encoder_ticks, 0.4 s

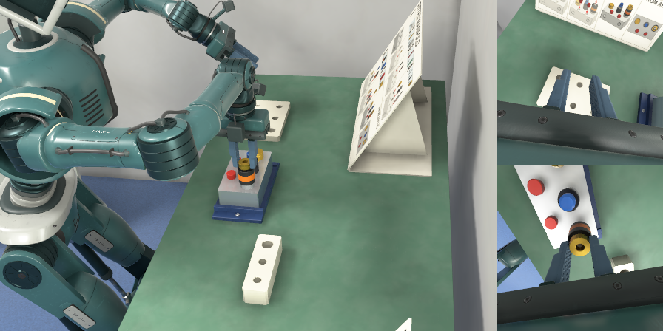R joints 102 31 -98 104 -81 86 -1, 433 -95 986, 0 0 -100, 95 -30 0, 27. L joints 75 79 -73 136 -132 63 59, 469 274 1032, 76 -8 -64, -11 -99 0, 28. Torso joints 388. Base. Camera 460 -1263 1799, -1 82 -58, 100 -4 -8
3204,2402,927,3231,1127,3021,2042,27,2900,2943,1216,3590,549,2770,2720,28,388,0,0,2048

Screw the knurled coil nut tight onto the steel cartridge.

3228,2398,896,3230,1142,2992,2613,15,2900,2942,1216,3588,549,2769,2719,28,388,0,0,2048
